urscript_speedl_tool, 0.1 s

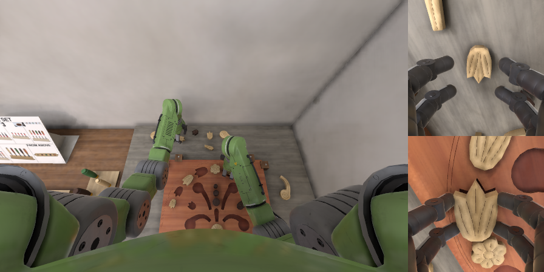R 136 772 240, 9 99 -4, -38 0 -93, 41, tips 19 -28 146, 18 29 146, -18 26 146, -18 -26 146. L -143 792 448, 0 100 -1, 34 1 94, 46, tips 18 31 147, 18 -31 146, -18 -30 146, -18 31 146. Base. Head 0 60. Camera 843, 0 87 49, 100 0 0

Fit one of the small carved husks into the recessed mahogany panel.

speedl(in_tool([0.000, 0.000, 0.000, 0.00, 0.00, 0.00]), a=5) # right
rq_move(203) # right
set_thumb([0.000, 0.000, 0.000]) # right
set_index([0.000, 0.000, 0.000]) # right
set_middle([0.000, 0.000, 0.000]) # right
set_ring([0.000, 0.000, 0.000]) # right
speedl(in_tool([0.004, 0.009, 0.014, 0.00, 0.00, 0.00]), a=5) # left
rq_move(161) # left
set_thumb([0.000, 0.000, 0.000]) # left
set_index([0.000, 0.000, 0.000]) # left
set_middle([0.000, 0.000, 0.000]) # left
set_ring([0.000, 0.000, 0.000]) # left
set_base([0.000, 0.000, 0.00])
set_head([0.00, 0.00])
